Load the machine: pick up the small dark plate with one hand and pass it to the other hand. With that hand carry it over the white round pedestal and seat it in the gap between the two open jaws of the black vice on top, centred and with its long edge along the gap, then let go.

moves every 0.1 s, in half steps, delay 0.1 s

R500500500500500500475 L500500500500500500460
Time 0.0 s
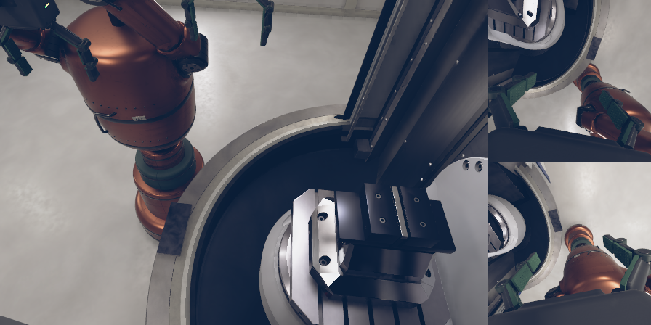C553 R404604385500600500401500511138e335579418 L493595403500600500401500511138e420571430

R502508501 L501506496499500502460
R506524499e492496507 L502516488496502505460
R510552498e486490512 L501534473490502510460
R517580495e482496506 L503554458483504515460
R522602495e482512488 L504568450477506520460
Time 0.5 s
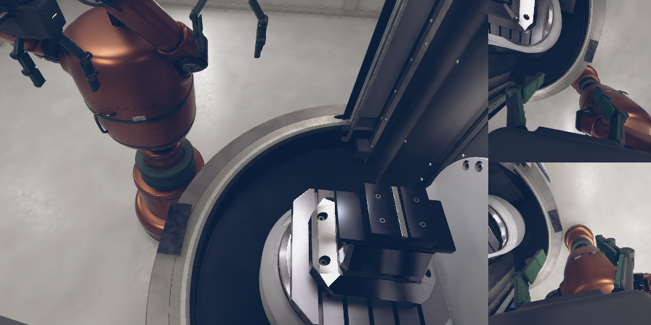C553 R406613384500600500401500511113e333579419 L494600398494600494401495513104e421572428

R525614492e484528475 L504572444473508524460
R526620490e489534468 L504570444472508526460
R526622493e493538467 L501566447470508525464
R525620494e498538465 L502564450469506526500
R525620494e503548458 L502562453469506526500
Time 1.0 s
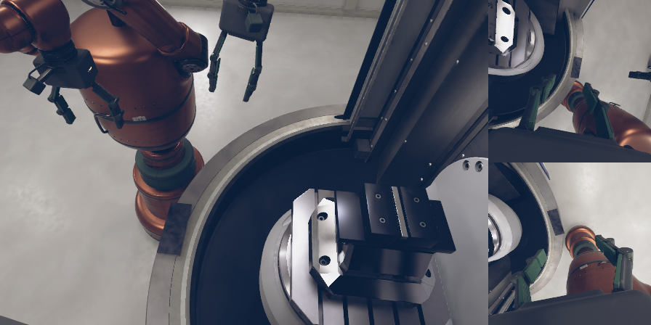C553 R412641382499600500401499511113e331586412 L494617385473593474405479522059e427571425

R526622493 L503562451469508526500
R527622491 L504564450470508525500
R526622493 L503564448472508526500
R525620494 L503564448470506527500e566494478
R525620494 L503564451470506525500e570496479
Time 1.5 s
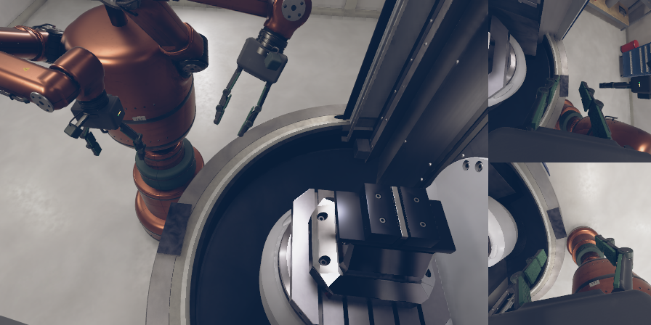C553 R418671380500600500401500511113e334599402 L495632373452576456413465535050e440570420

R526620493 L503564451473506522500
R526622493e531552471 L502558456478504518500
R527622491 L501550460483504515500
R526620493 L501538470487502510500
R526620493 L502526481491502505500
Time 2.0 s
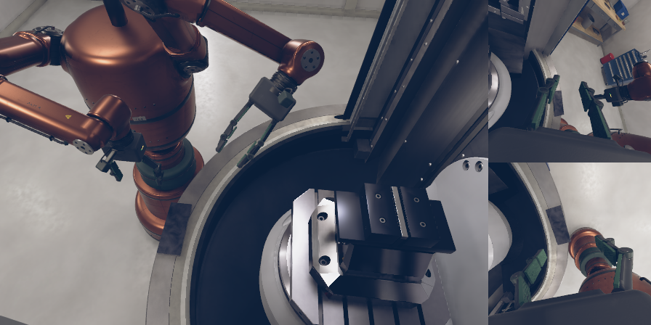C553 R425700379499600501401499511113e342612395 L496645363440559447420459545050e454572414

R526620493 L500514490495500503500
R525622494e539566480
R528620494e544568484 L498502499
R528620494e543568488
R526620493
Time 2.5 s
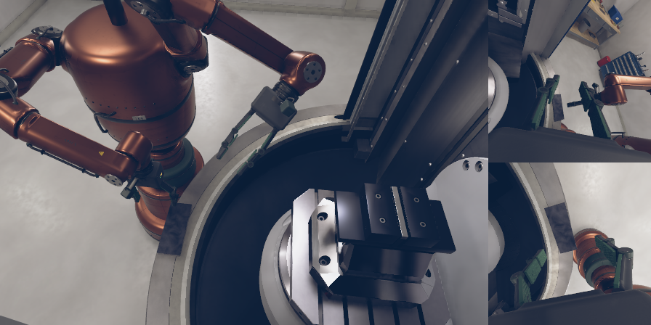C553 R431729377499600501401499511113e353629390 L496647362439557445421459546050e456572413

R526618490 L500498500
R523608493
R522594495
R518572497
R511550496
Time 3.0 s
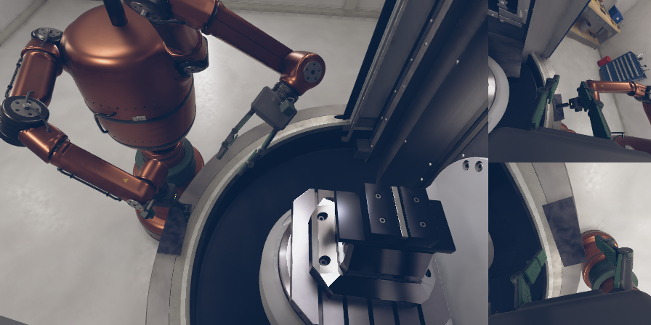C553 R437753375500600501401500511113e361647389 L496647361439557445421459545050e456572413

R506528499
hold
hold
R500500500
R498500499
hold
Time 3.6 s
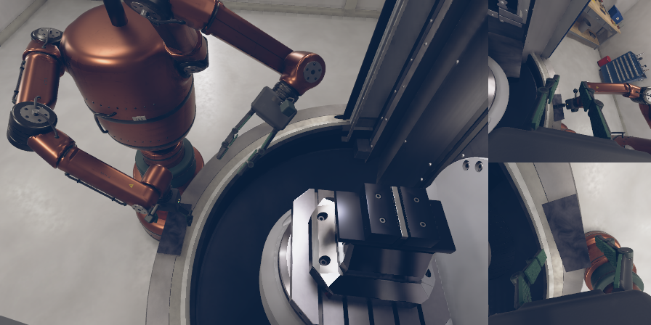C553 R438757375500600500401500511113e363649390 L496647361439557445421459546050e456572413

hold
R499508502
R499520502
R499536502
R499544502
R499546502
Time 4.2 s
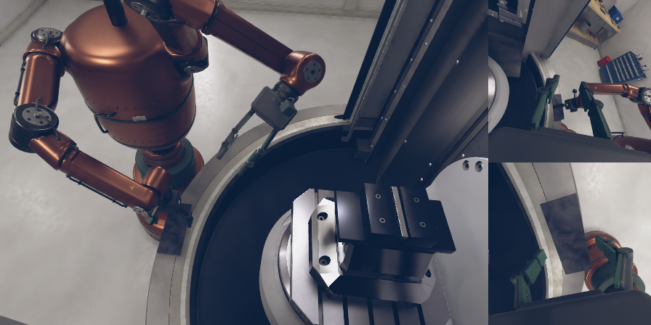C553 R438761375500600500401500511113e363653390 L496647361439557445421459545050e456572413

R499542502
R500534500
R500528500498500499460
R499520502500500500460
R499512502500500500460
